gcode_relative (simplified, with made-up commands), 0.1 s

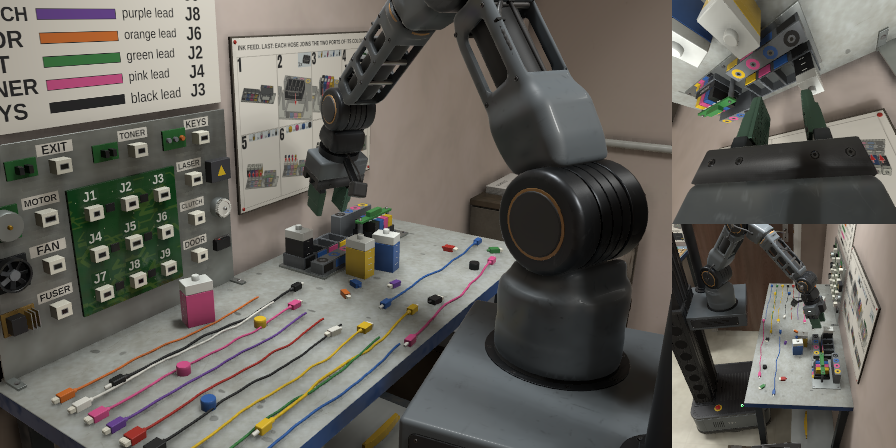R 498 -285 978, 29 -17 -94, 53 85 1, 41. Base. Camera 4 690 1301, 42 -85 -32, -90 -44 0

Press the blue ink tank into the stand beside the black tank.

G91 G1 X-13.6 Y-6.5 Z1.8 A1.9 B2.1 C-8.6 S40.7
